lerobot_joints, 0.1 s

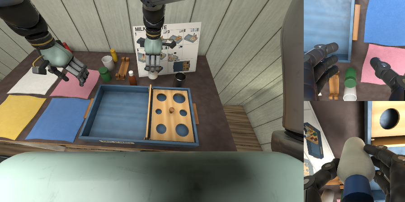R joints 126 2 -124 80 -64 40 -10, 575 -5 992, 0 0 -100, -100 5 0, 47, tips 0 -31 144, 23 24 147, 0 34 147, -23 24 146. L joints 150 52 -134 119 -82 32 52, 440 327 1035, -1 2 -100, 5 100 2, 56, tips 0 37 145, 23 -35 147, 0 -36 147, -23 -35 147. Torso joints 655. Base. Head 0 58. Camera 124 2 1367, 53 0 -85, 0 -100 0
{"right_j1.pos": 125.6, "right_j2.pos": 1.7, "right_j3.pos": -123.5, "right_j4.pos": 80.3, "right_j5.pos": -64.0, "right_j6.pos": 40.0, "right_j7.pos": -9.9, "right_grip.pos": 37, "right_thumb_x.pos": 0.0, "right_thumb_y.pos": -30.8, "right_thumb_z.pos": 144.2, "right_index_x.pos": 23.0, "right_index_y.pos": 24.4, "right_index_z.pos": 146.5, "right_middle_x.pos": 0.0, "right_middle_y.pos": 33.9, "right_middle_z.pos": 146.6, "right_ring_x.pos": -23.0, "right_ring_y.pos": 24.3, "right_ring_z.pos": 146.4, "left_j1.pos": 149.5, "left_j2.pos": 51.9, "left_j3.pos": -134.4, "left_j4.pos": 118.7, "left_j5.pos": -81.8, "left_j6.pos": 31.7, "left_j7.pos": 52.0, "left_grip.pos": 44, "left_thumb_x.pos": 0.0, "left_thumb_y.pos": 37.2, "left_thumb_z.pos": 144.7, "left_index_x.pos": 23.0, "left_index_y.pos": -35.5, "left_index_z.pos": 146.7, "left_middle_x.pos": 0.0, "left_middle_y.pos": -36.1, "left_middle_z.pos": 146.7, "left_ring_x.pos": -23.0, "left_ring_y.pos": -35.4, "left_ring_z.pos": 146.6, "t1.pos": 655.3, "forward.pos": 0.0, "left.pos": 0.0, "turn_left.pos": 0.0, "pan.pos": 0.0, "tilt.pos": 58.1}

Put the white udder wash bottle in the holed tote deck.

{"right_j1.pos": 127.7, "right_j2.pos": 8.4, "right_j3.pos": -119.7, "right_j4.pos": 92.3, "right_j5.pos": -65.0, "right_j6.pos": 36.2, "right_j7.pos": -5.0, "right_grip.pos": 26, "right_thumb_x.pos": 0.0, "right_thumb_y.pos": 0.7, "right_thumb_z.pos": 132.5, "right_index_x.pos": 23.0, "right_index_y.pos": 6.2, "right_index_z.pos": 140.6, "right_middle_x.pos": 0.0, "right_middle_y.pos": 13.0, "right_middle_z.pos": 141.5, "right_ring_x.pos": -23.0, "right_ring_y.pos": 6.7, "right_ring_z.pos": 141.2, "left_j1.pos": 149.5, "left_j2.pos": 51.9, "left_j3.pos": -134.4, "left_j4.pos": 118.7, "left_j5.pos": -81.8, "left_j6.pos": 31.7, "left_j7.pos": 52.0, "left_grip.pos": 45, "left_thumb_x.pos": 0.0, "left_thumb_y.pos": 37.1, "left_thumb_z.pos": 144.8, "left_index_x.pos": 23.0, "left_index_y.pos": -35.1, "left_index_z.pos": 146.8, "left_middle_x.pos": 0.0, "left_middle_y.pos": -36.4, "left_middle_z.pos": 146.8, "left_ring_x.pos": -23.0, "left_ring_y.pos": -35.0, "left_ring_z.pos": 146.7, "t1.pos": 655.3, "forward.pos": -0.1, "left.pos": 0.0, "turn_left.pos": 0.0, "pan.pos": 0.0, "tilt.pos": 58.1}
